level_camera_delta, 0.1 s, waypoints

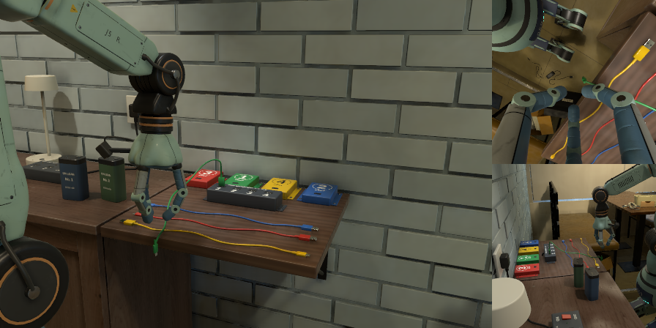R -165 293 734, -4 99 -10, 36 11 93, 26, tips 0 -21 146, 19 10 146, -18 10 147. Base. Camera 1159, 0 26 97, 100 -1 0

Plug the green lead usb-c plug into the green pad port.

R498511501509503496497t500502500i498499500m502499500 B499500500
